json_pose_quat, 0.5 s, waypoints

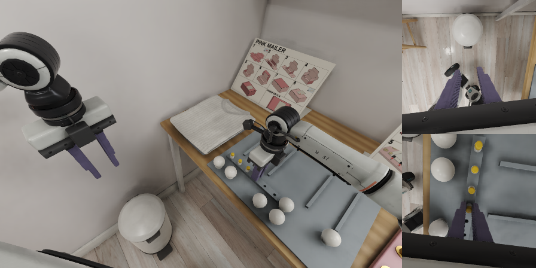R 501 -102 41, 0 0 -100, 79 -61 0, 13. L 319 303 224, 0 0 -100, 86 -51 0, 36. Base. Camera 148 19 585, 67 16 -73, 23 -97 0
{"right": {"position": [0.501, -0.102, 0.041], "rotation": [0.001, -0.898, -0.439, -0.001], "gripper": 0.013}, "left": {"position": [0.319, 0.303, 0.224], "rotation": [0.000, -0.868, -0.497, 0.000], "gripper": 0.036}, "base": [0.000, 0.000, 0.000]}

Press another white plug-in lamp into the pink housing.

{"right": {"position": [0.493, -0.115, 0.095], "rotation": [-0.001, -0.899, -0.439, -0.003], "gripper": 0.000}, "left": {"rotation": [-0.001, -0.869, -0.494, 0.000]}}
